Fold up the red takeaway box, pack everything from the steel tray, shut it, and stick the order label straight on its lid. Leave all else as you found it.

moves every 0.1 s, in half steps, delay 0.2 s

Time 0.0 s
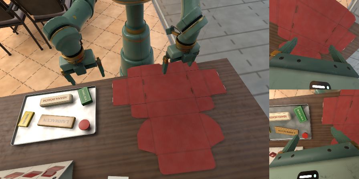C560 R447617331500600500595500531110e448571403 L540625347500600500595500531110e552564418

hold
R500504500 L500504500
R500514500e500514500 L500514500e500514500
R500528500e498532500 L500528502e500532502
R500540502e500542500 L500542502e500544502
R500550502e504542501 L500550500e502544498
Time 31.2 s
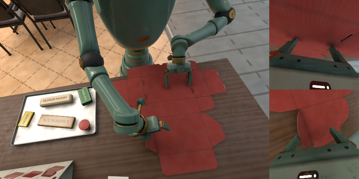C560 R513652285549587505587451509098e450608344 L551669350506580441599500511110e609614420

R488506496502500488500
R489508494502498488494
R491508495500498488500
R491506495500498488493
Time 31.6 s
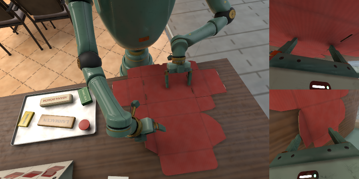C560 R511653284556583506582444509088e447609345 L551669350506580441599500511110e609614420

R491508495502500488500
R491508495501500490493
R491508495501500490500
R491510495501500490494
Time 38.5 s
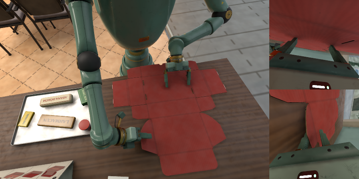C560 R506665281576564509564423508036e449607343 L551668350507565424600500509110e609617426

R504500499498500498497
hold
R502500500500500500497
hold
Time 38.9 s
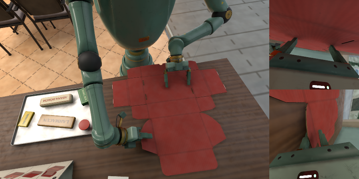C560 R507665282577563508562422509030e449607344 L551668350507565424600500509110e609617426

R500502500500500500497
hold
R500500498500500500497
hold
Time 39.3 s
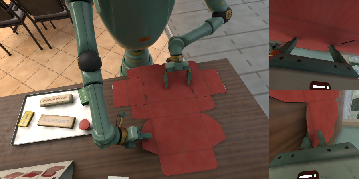C560 R507665282577563508562422509024e449608344 L551668350507565424600500509110e609617426

R502500498500500500497
hold
R500500500500500500497
R500500500
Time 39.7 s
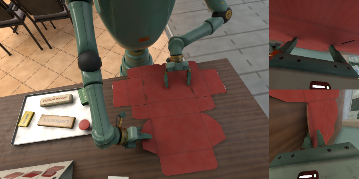C560 R507665282577563508562422509019e449608344 L551668350507565424600500509110e609617426

R500500500500500500497
hold
R502498498498500500497
R502494500496500497500
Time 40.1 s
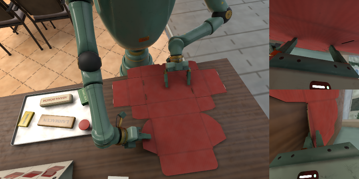C560 R507665282577563508562422509013e448608344 L551668350507565424600500509110e609617426

R500486502491500493497
R497480504487500490500
R499476506484498487497
R499472506480498487500
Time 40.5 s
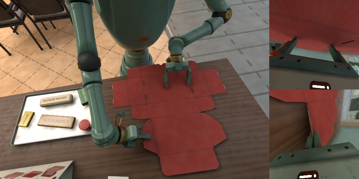C560 R507663282580560505559421513004e445613348 L551668350507565424600500509110e609617426

R499468510478498485500 L502518502
R499466510478496485500
R499470510480494485500
R498470512480494483507
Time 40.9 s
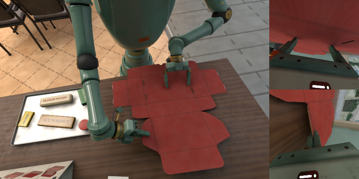C560 R506656284585552497551418526002e440621355 L551668350507565424600500509110e609617426

R498470514480494483500
R498472514482494483500
R498472514482492483500
R498472516480492485500
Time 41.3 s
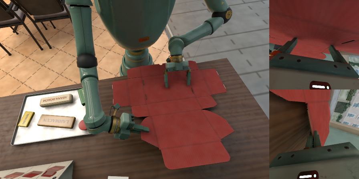C560 R505650286591541492540418541003e437625361 L551668350507565424600500509110e609617426

R495474518480492485500
R497474518482490485500
R497476518482490485500
R497476518482488485500
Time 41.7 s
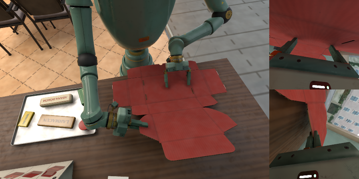C560 R505645290595529492529422556003e436628365 L551668350507565424600500509110e609617426

R497478520482488485500
R497478520482488485500
R499480522482488485500
R499480522482490485500
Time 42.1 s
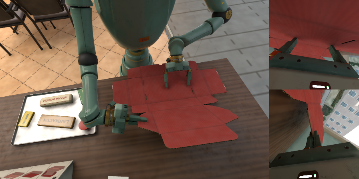C560 R504640294598518496516429568003e436629367 L551668350507565424600500509110e609617426

R498480524482488485500
R498480524480486487500
R498482526479486489500
R498482526481486489500
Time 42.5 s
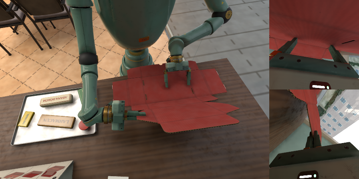C560 R503636298600508502504439579003e436630369 L551668350507565424600500509110e609617426

R498482526481486489500
R498484526481486489500
R500484526481484489500
R500486526481484489500
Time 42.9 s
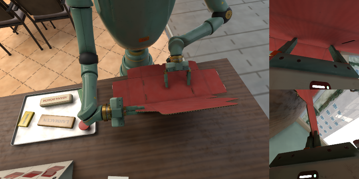C560 R502632304600502510492453588003e436630370 L551668350507565424600500509110e609617426

R500486526479486491500
R500486530479486493500
R500488530479486493500
R500490530481484493500
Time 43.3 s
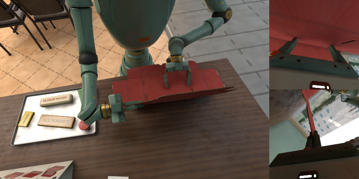C560 R502630309598498520481469593003e435631370 L551668350507565424600500509110e609617426

R499492532481484495500
R501492533479486495500
R502494531481486495500
R500494528482488495500
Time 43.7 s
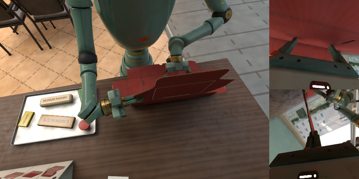C560 R501628316596498530470486594003e434631371 L551668350507565424600500509110e609617426

R501496522486490498500
R502496516492492499500
R502496510496494497500
hold
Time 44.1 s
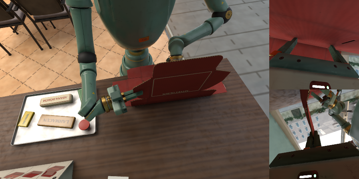C560 R501627321593500537463499593003e433631372 L551668350507565424600500509110e609617426

hold
R502498500
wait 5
R503498507500498500500
R502498510496496499500
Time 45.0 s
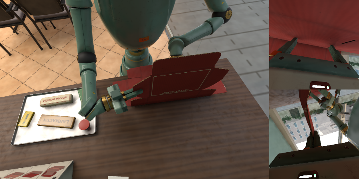C560 R501627322593500538462501593003e433631372 L551668350507565424600500509110e609617426

R501498518490492501500
R500500524486490500500
R502500529484490502500
R501502533482488501500
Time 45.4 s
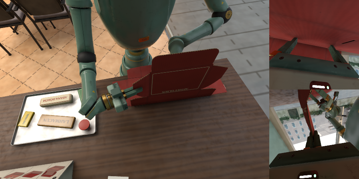C560 R500627326591503542458509590003e432631373 L551668350507565424600500509110e609617426

R501504533478488501500e501504508
R501506533478488501500
R501506533480486501500
R501508535479486503500
